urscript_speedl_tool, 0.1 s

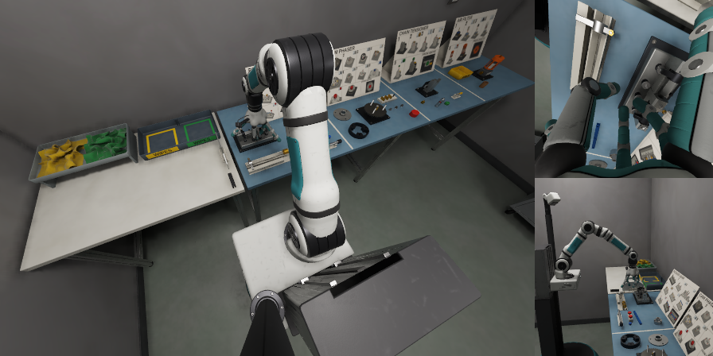R -48 657 628, 2 100 -4, 17 4 98, 30, tips 0 -23 147, 113 -37 129, 13 18 147, -14 19 147, -113 -37 129. Base. Camera 783, 0 87 50, 100 0 0

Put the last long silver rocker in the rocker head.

speedl(in_tool([0.015, -0.054, 0.007, 0.02, -0.04, -1.25]), a=5)
rq_move(207)
set_thumb([0.000, 0.000, 0.000])
set_index([0.000, 0.000, 0.000])
set_middle([0.000, 0.000, 0.000])
set_ring([0.000, 0.000, 0.000])
set_little([0.000, 0.000, 0.000])
set_base([0.000, 0.000, 0.00])
